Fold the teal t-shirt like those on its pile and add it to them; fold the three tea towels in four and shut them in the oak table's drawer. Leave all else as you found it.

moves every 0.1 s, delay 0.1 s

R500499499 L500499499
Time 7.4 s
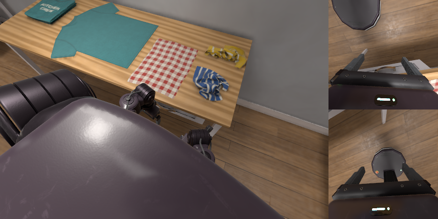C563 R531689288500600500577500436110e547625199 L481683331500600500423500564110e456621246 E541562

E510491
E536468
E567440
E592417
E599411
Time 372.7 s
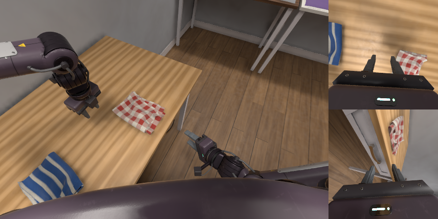C558 R526661314446545571473411536049e619583268 L428633328486599507545500589043e388539275 E494557

R495535517508500506500
R492535518508500506500
R490533518508500505500
R488530518507500504500e466532505
R487527519505500504500e465528504
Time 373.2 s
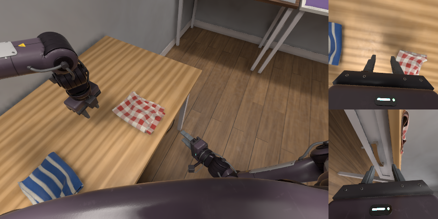C558 R521681324441528576483404522049e603602271 L428633327486599507545500589043e388539274 E494557

R488521516503500503500
R492514510502500501500
R496507505
R499502502
hold
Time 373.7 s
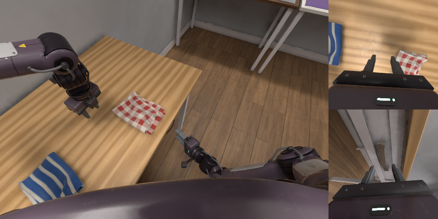C558 R516689330440522577487402517049e594609270 L428633327486599507545500589043e388539274 E494557

hold
R499500501501500501500 L500499499
R497501504502500502495
R494502509504499502500
R492503513505498503491
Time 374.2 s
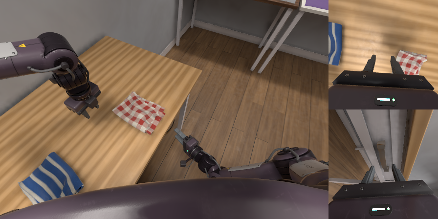C558 R515690333439518577489402514048e590612270 L428633327486599507545500589043e388539275 E494557

R490502514505499504500
R489502514504499503497
R489502514
R490501513
R492501509
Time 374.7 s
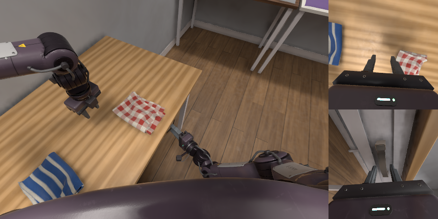C558 R509691341437511577493401509037e580617270 L428633327487599507545500589043e388539274 E494557

R496500505
R498499502
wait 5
R501499499
hold
hold
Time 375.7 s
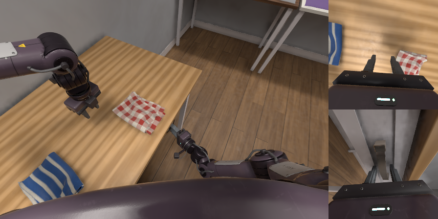C558 R508692342437512577492401509037e578617270 L428633327487599507545500589043e388539274 E494557

hold
R501499500500500500463
hold
hold
R500499499
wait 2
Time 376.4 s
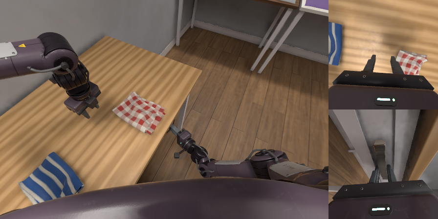C558 R508692343437512577492401509013e578617270 L428633327487599507545500589043e388539274 E494557

hold
hold
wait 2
R501499499
R502499498
R504499497
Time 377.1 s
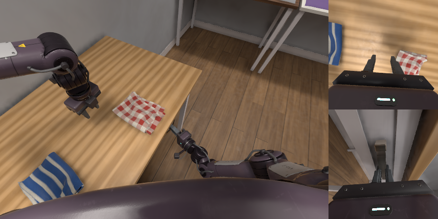C558 R508692342437511577491401507010e578617270 L428633327487599507545500589043e388539274 E494557

R506499496
R509499494
R512499492
R516499490
R518499489
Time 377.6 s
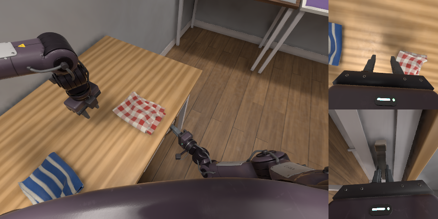C558 R511692341437511577491401507010e581616269 L428633327487599507545500589043e389539274 E494557

R519499489
R518499489
R519500489
R520500489
R521500488
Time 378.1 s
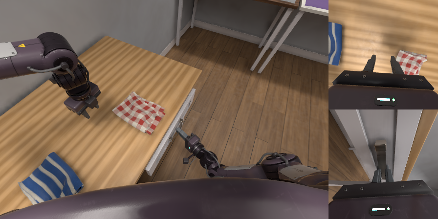C558 R520692336437511577491401507010e587615266 L428633327487599507545500589043e388539274 E494557

R521500488
R521500488
R521500488
R521500488
R521500488
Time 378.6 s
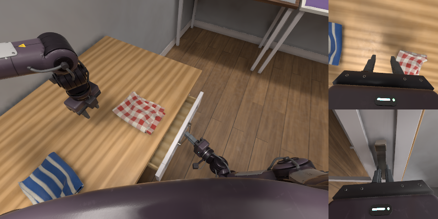C558 R531692330437511577491401507010e593613263 L428633327487599507545500589043e388539274 E494557

R521500488
R521500488
R521500489
R521500489
R521500489
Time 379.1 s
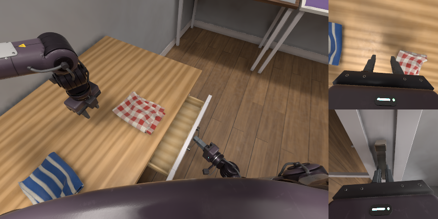C558 R541692325437511577491401507010e597612260 L428633327487599507545500589043e388539274 E494557

R521500489
R519500490
R518500491
R515500492
R513500493
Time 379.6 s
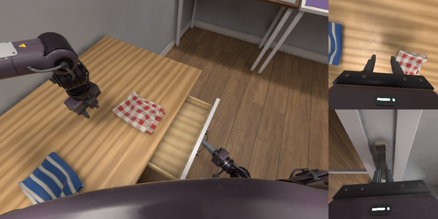C558 R552692319437511577491401507010e600611256 L428633328486599507545500589043e388539275 E494557

R510500495
R507500497
R504500498
hold
hold
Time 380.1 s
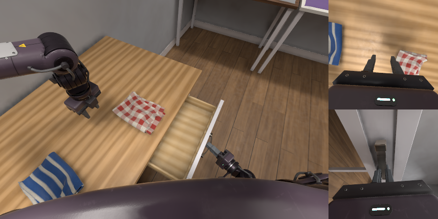C558 R556692317437511577491401507010e600611254 L428633328486599507545500589043e388539275 E494557

hold
R502500499
R504500498
R506500497
R506500497
R506500497
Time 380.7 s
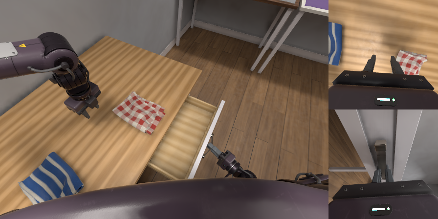C558 R558692316437511577491401507010e601611253 L428633328486599507545500589043e388539275 E494557

R506500497
R506500497e505498496
R506500497e505497495
R506500497e504498497
R506500497e504498498
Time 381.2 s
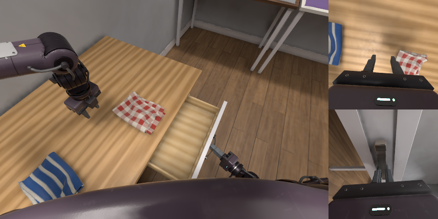C558 R560692314437511577491401507010e601611251 L428633328486599507545500589043e388539275 E494557

R506500497
R506500497
R506500497
R506500497
R505500497
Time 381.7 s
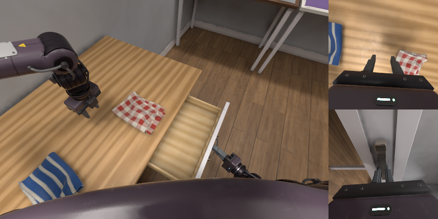C558 R563691313437511577491401507010e602611249 L427633328486599507545500589043e388539275 E494557

R505500498
R506500497e504498495
R506500497
R506500497
R505500497
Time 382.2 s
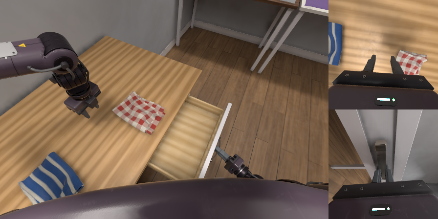C558 R566691311437511577491401507010e602611247 L427633328486599507545500589043e388539275 E494557

R506500497
R506500497
R506500497
R505500498e504498496
R505500498e504497495
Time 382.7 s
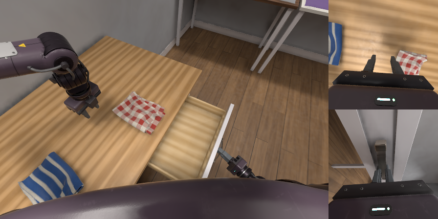C558 R569691310437511577491401507010e602611246 L427633328486599507545500589043e388539275 E494557

R506500497
R506500497
R506500497
R506500497
R506500497
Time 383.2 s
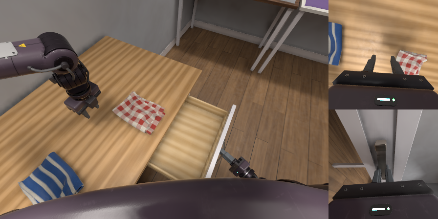C558 R572692308437511577491401507010e602612243 L427633328486599507545500589043e388539275 E494557

R506500497
R506500497e504498496
R506500497e504497496
R506500497e503498497
R506500498e502499497
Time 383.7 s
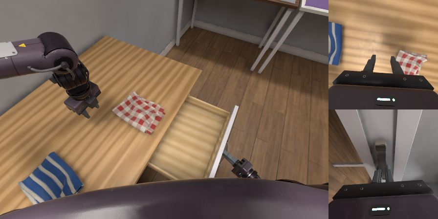C558 R574692307437511577491401507010e602612241 L427633328486599507545500589043e388539275 E494557

R506500498
R506500498
R506500498
R506500498
R506500497
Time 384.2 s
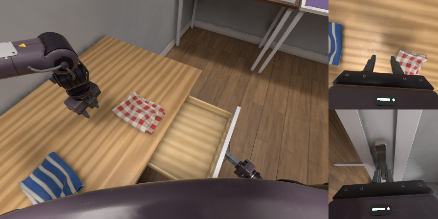C558 R577692306437511577491401507010e601612240 L427633328486599507545500589043e388539275 E494557

R506500497
R507500497e503498496
R506500497e503498496
R506500498e502498497
R506500498e502499497
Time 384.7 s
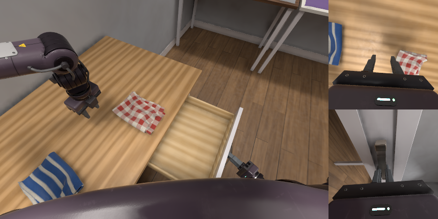C558 R579692304437511576491401507010e600613238 L427633328486599507545500589043e388539275 E494557

R507500497e502499498
R507500497e502499498
R506500498e502499498
R506500498e502499498
R506500498e501499498
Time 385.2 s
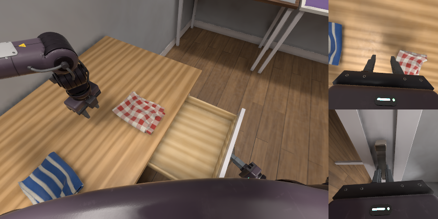C558 R582691303436511576491401507010e600613236 L427633328486599507545500589043e388539275 E494557

R507500497e501499498
R508500497e502499497
R500500499500500500500e501500501
R500500500499501501500e503498502
Re503498502
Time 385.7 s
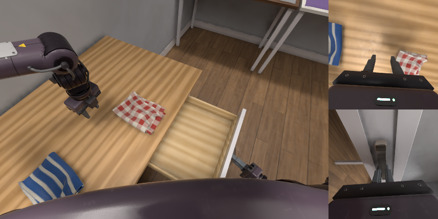C558 R583691302436511576491401506010e599614235 L428633328487599507545500589043e388539275 E494557

hold
R501500499498501501500
hold
R501500500498501502510
R502501500497501502504
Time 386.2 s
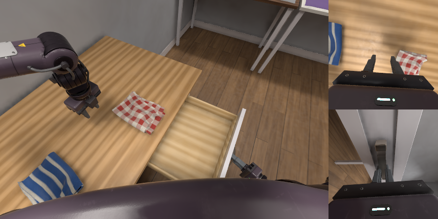C558 R582691302436511576491401506010e600613235 L427633328486599507545500589043e388539275 E494557

R502501500497501502517
hold
hold
hold
hold
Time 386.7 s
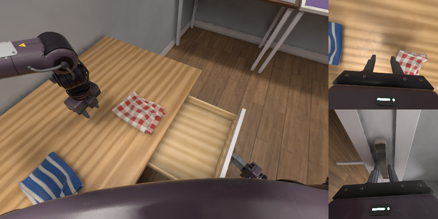C558 R583692303437512577493401509027e600613236 L427633328486599507545500589043e388539275 E494557

hold
R499499499500500500513
hold
R500499499
R503499496
R507499491500500500503
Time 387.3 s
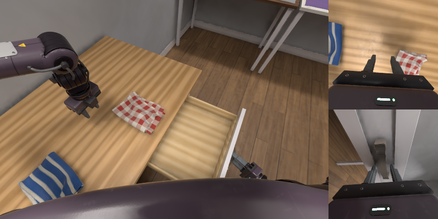C558 R583692303437512577493401509040e600613235 L427633328486599507545500589043e388539275 E494557

R511496483e503495487
R515492479e511488482
R514483485498502500500e529473486
R507474493495503500500e546458494
R503464497494504501500e549444504
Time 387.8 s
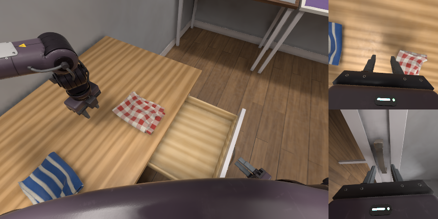C558 R589688296438513577493401511043e606607229 L427633328486599507545500589043e388539275 E494557

R502456498493504501500
R500454499493504501500
R499457499493504501500 L499499499
R495466500492505502500
R490475503490506502500 L500500500
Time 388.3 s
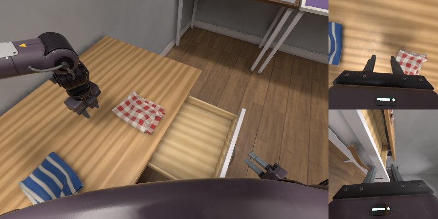C558 R590666295444523580495403525043e628575236 L427633328486599507545500589043e388539275 E494557

R481481506489507502500 L501502501
R471484508489507502500 L502503503
R463485510489506502500 L503503504
R458485513489506502500 L504503504
R454487514489506502500 L505504505
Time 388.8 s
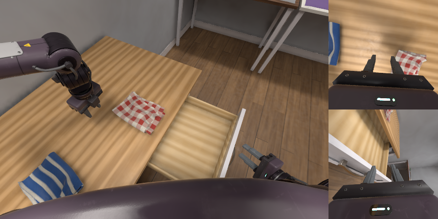C558 R578656299454539580503411545043e631558247 L429634329486599507545500589043e389539277 E494557

R452489515489506502500 L505505505
R453491514489506501500 L504504505
R455492513489507501500 L504504505
R458494512489507502500 L505504505500501499500
R460495511489506502500 L505504505500502498500
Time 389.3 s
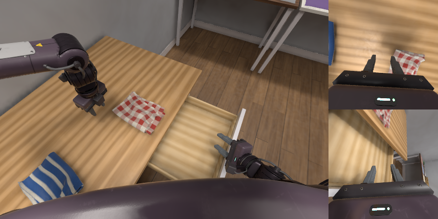C558 R550650307463556574513424564043e631563246 L432637333487599507545500589043e393541281 E494557

R460495510490505501500 L504503506501502498500
R459496509490506501500 L505503506501502498500
R459496509489506502500 L505504506500502498500
R458496510489506502500 L505504506500503497500
R458497510490506501500 L506504506500503497500
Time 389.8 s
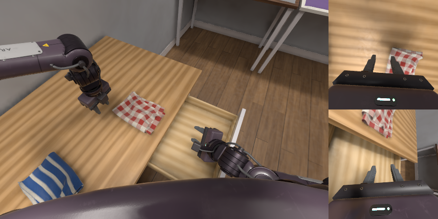C558 R530648313469568567522437575043e624584242 L434640337490599507548498588043e394542282 E494557

R458497509490506501500 L505504506500502498500
R459498508489506501500 L505504506500502498500
R461498508489506501500 L505505506500502498500
R462498508490506502500 L506505505500503498500
R463498508490506502500 L506505505501503497500
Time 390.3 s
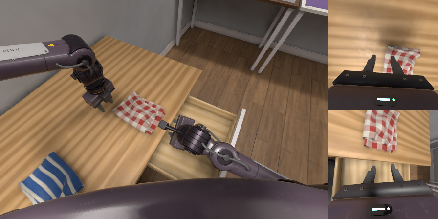C558 R505647319476581553534455583043e593617245 L438643341495600507553496585043e397544284 E494557

R466499508490506502500 L505505505501502497500
R469499508489506502500 L504505504500502498500
R472500508489506501500 L504505504
R473501508489507501500 L504506503
R475502508488507502500 L504507503501500500500
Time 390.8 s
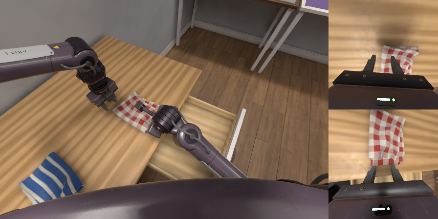C558 R489647323479589540544472586043e568625248 L440646344499600508556494583043e398546286 E494557

R477504507488507502500 L504507503
R480505506490507502500 L504507502501500499500
R484504505491506502500 L504506501
R489503503493504501500 L503504501501500500500
R494502502496502501500 L502502500
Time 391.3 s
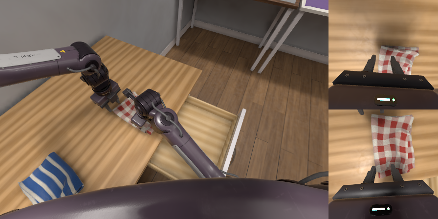C558 R476650328480596521556493583043e545624253 L442650345500600509555492583043e400549287 E494557

hold
L501499499
R501499499
hold
hold
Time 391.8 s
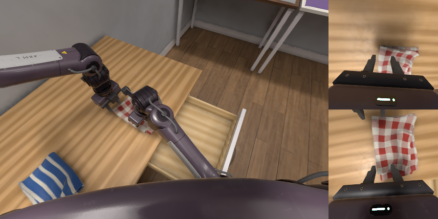C558 R474650328480596519557495582043e544624253 L442651346500600509555492583043e400549287 E494557

hold
Re501499506
hold
hold
Re500498509
hold
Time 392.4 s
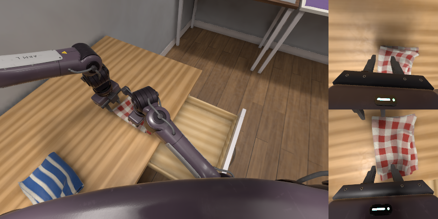C558 R474650328480596519557495582043e544624254 L442651346500600509555492583043e400549287 E494557

Re498497511
hold
Re496496511
hold
Re495495513
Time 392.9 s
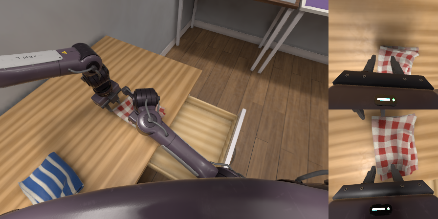C558 R474650328480596520557495582043e544623260 L442651346500600509555492583043e400549287 E494557

Re494494515
Re494494514
hold
hold
hold
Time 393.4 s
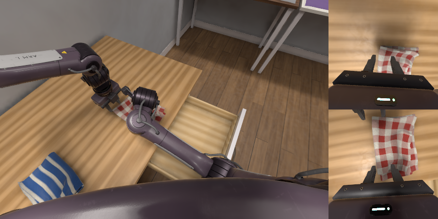C558 R474650328479596520557495582043e543621265 L442651346500600509555492583043e400549287 E494557

hold
Re498500496
Re500502492
R501499499500501500500e501503489
Re501503489
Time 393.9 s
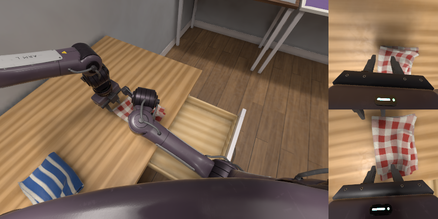C558 R474650328480596519557495582043e543621263 L442651346500600509555492583043e400549287 E494557

Re500503490
Re500503491
R501502498 L501502500
R499505497501499500500 L502505501
R498510496501499499500 L502510501
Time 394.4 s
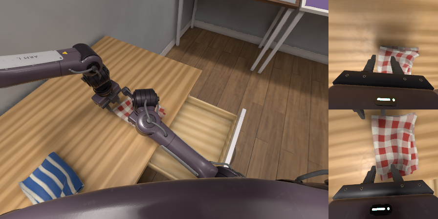C558 R474651328480596520557495582043e545623259 L442652346500600509556492583043e400549287 E494557

R498516494502500498500 L502515502
R499520495 L502519501e509510507
R500521498 L502520500e508509504
R501518499 L501517499e506508503
R501512499 L501512498
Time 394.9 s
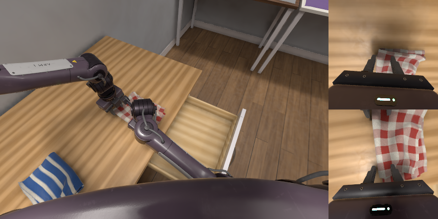C558 R473662326482596521557492582043e543624253 L443662347500600509555492583043e404554290 E494557

R501506499 L501506499
R501501499
L501500499
hold
hold
R501501499501499500500 L500500499
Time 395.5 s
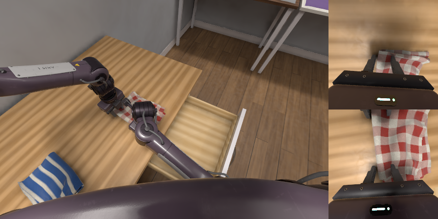C558 R473663326482596522557492582043e543624252 L443664347500600509555492583043e405555290 E494557

R501502500 L500502499500499500500
R501503500e500499496 L501503499
R500503499e501500497 L502502499
L501501499
hold
